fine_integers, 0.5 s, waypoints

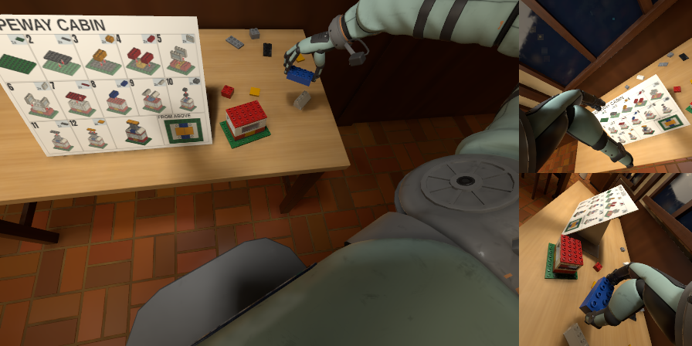R 497 -405 859, 0 0 -100, 75 66 -1, 59, tips 13 6 105, 17 79 107, 3 77 106. L 467 3 1178, 0 0 -100, -100 0 0, 81, tips 13 10 103, 18 -89 104, 3 -90 105. Base. Head -30 55. Camera 159 -38 1271, 31 -29 -91, -49 -87 10
49699,-40540,85905,-13013,-28569,92,5887,1302,641,10455,1731,7853,10687,334,7723,10560,46739,281,117787,-22203,22186,9,8060,1273,1032,10331,1783,-8904,10426,342,-8953,10525,0,0,0,-5243,9599

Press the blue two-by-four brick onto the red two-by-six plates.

50323,-27731,83824,-21113,-23324,174,4383,1262,2262,10332,1688,7405,10705,369,6622,10495,46778,286,117805,-22214,22196,16,8060,1273,1032,10331,1782,-8904,10426,342,-8953,10525,-12,1,-6,-5219,9586
